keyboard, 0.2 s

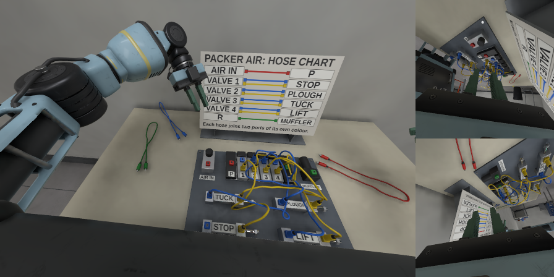R 551 270 238, -67 67 32, -43 0 -90, 25. L -23 294 397, 41 77 -49, 77 0 64, 25. Base. Head 5 50. Camera 522, 0 76 64, 100 0 0

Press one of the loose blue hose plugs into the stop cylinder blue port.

B 10 15 0.0
